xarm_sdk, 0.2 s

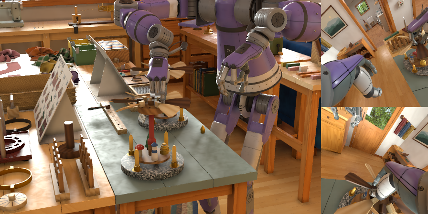R 523 56 244, 1 7 -100, 85 53 4, 3, tips 15 34 124, 16 58 125, 6 45 63, -11 43 55. L 517 324 327, 1 -2 -100, -94 34 -2, 44, tips 15 -17 124, 23 -76 125, 7 -76 125, -10 -40 66. Base. Camera 1581 1000 701, -70 -63 -32, -67 75 -2
right.set_servo_cartesian([523.0, 56.4, 244.5, 177.7, -3.0, 122.1])
right.set_gripper_position(26)
right.move_thumb(15.0, 33.6, 124.0)
right.move_index(15.9, 57.6, 125.3)
right.move_middle(6.1, 45.4, 62.5)
right.move_ring(-10.8, 43.3, 55.3)
left.set_servo_cartesian([517.0, 323.6, 327.0, -178.9, -0.5, -109.9])
left.set_gripper_position(390)
left.move_thumb(15.1, -17.3, 124.0)
left.move_index(23.5, -76.2, 124.9)
left.move_middle(6.5, -76.4, 124.9)
left.move_ring(-9.9, -40.2, 65.5)
base.move(0.0, 0.0, 0.0)

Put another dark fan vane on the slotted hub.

right.set_servo_cartesian([523.3, 56.2, 244.0, 177.7, -3.0, 122.1])
right.set_gripper_position(38)
right.move_thumb(15.0, 32.6, 124.0)
right.move_index(16.0, 59.0, 125.1)
right.move_middle(6.1, 45.3, 62.4)
left.set_servo_cartesian([517.1, 323.7, 327.4, -178.9, -0.5, -109.9])
left.move_thumb(14.9, -17.4, 124.0)
left.move_ring(-9.9, -40.3, 65.3)
